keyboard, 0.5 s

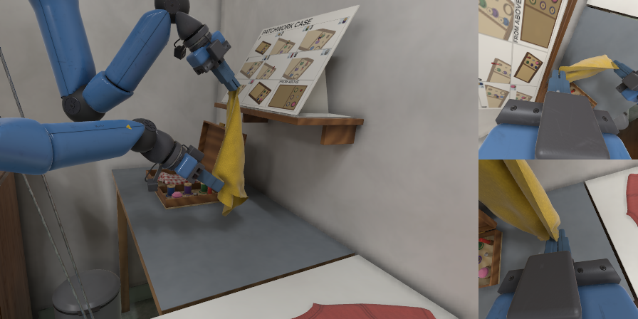R -42 245 707, 75 57 32, 40 0 -92, 5. L -18 -4 767, 62 72 32, -54 68 -50, 2. Base. Camera 420, 2 24 97, 100 -6 0

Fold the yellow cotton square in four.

R> x5 L> x2
